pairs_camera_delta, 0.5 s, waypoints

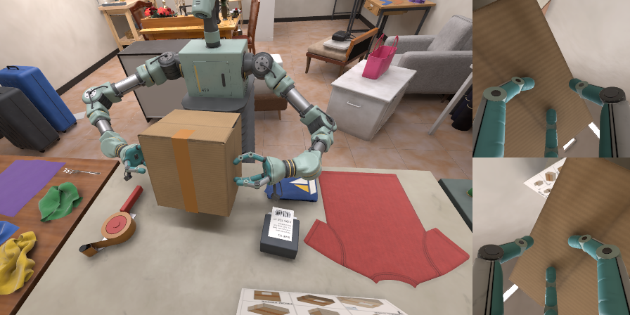R -296 25 740, 83 29 -47, 55 -46 69, 63, tips 0 -40 147, 34 19 147, -35 19 146. L 8 55 680, -99 11 -11, 15 53 -83, 63, tips 0 40 146, 35 -18 147, -34 -19 147. Base. Camera 1561, -7 -70 -71

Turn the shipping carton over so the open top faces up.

R: position x=+1 y=+7 z=+10 rotation rx=+17.9 ry=+5.6 rz=-0.8 grip=+4 thumb thumb_x=+0 thumb_y=+0 thumb_z=+0 index index_x=+0 index_y=+5 index_z=+0 middle middle_x=-2 middle_y=+3 middle_z=+1 | L: position x=-6 y=+9 z=+11 rotation rx=+17.5 ry=-1.0 rz=-5.9 grip=+8 thumb thumb_x=+0 thumb_y=+0 thumb_z=-1 index index_x=+3 index_y=-4 index_z=+0 middle middle_x=-6 middle_y=-4 middle_z=+1 | base forward=+0 left=+1 turn_left=+0.0
